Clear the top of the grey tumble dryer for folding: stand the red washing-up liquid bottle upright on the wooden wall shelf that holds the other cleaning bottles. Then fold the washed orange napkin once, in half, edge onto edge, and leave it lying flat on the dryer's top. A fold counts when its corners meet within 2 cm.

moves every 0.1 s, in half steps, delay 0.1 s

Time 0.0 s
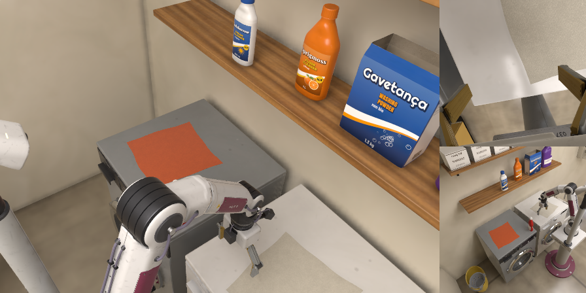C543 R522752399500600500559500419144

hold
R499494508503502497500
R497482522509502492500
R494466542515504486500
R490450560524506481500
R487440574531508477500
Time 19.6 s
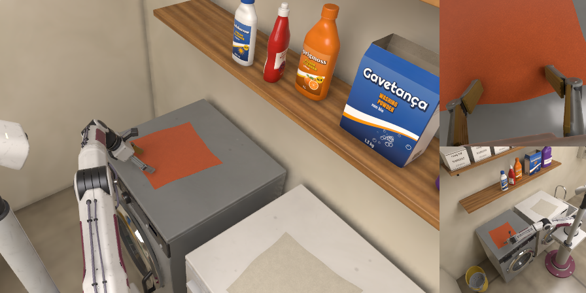C543 R435772516551581529549500413110

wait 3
R500504500
R499506497
R496506492
R491506484500498500500
R483506471500494500500
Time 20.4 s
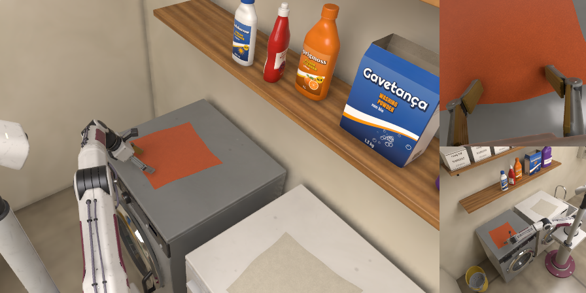C543 R435772516551581529550500413111

R474506459498492499500
R468506451498492499500
R465506448497492501500
R463506447497492501500
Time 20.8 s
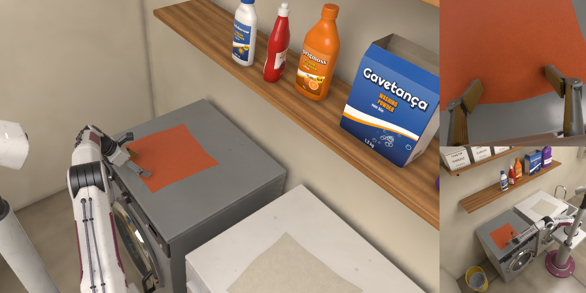C543 R430772510550580532553501415111

R461506448497492501500
R461506448498492499500
R460506450
R461506455498496499500
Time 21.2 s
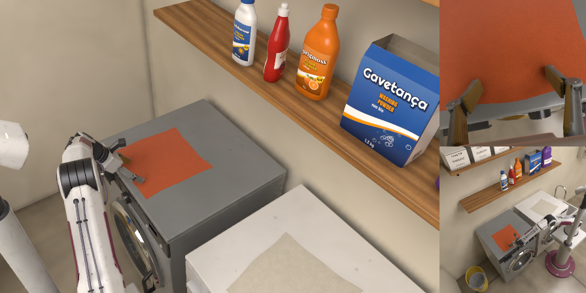C543 R424772502549580534557501418111

R464506462
R470506471497498501500
R477506480
R486506487
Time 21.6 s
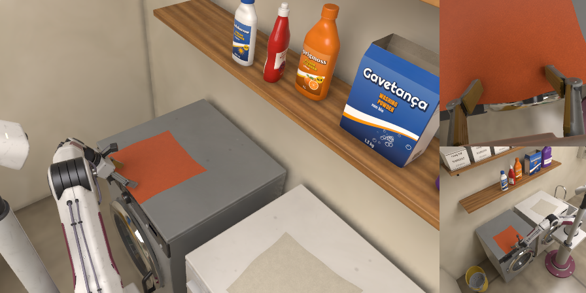C543 R419772496548580535558501419111

hold
hold
hold
hold
R499492497499496496500
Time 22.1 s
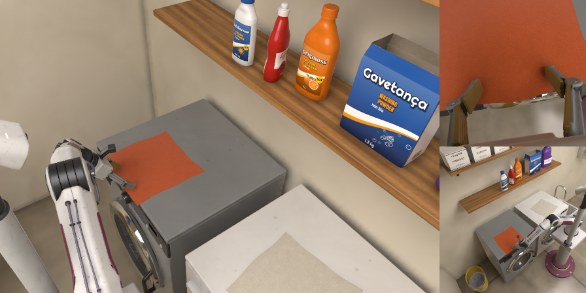C543 R417772495548581535558501419111

R497478497499490491500
R492468497500482483500
R492462499500476477500
R489468501502470471500
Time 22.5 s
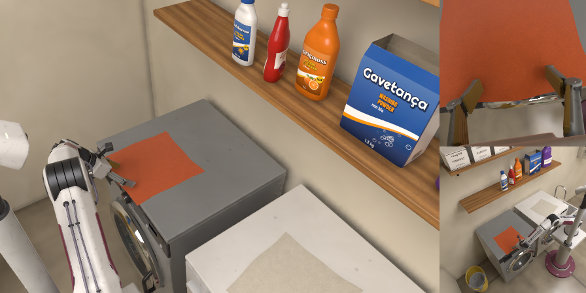C543 R417769495550578538563497423110

R487474502501466466500
R484478503501464466500
R484480505501464466460
R482482504503464467460
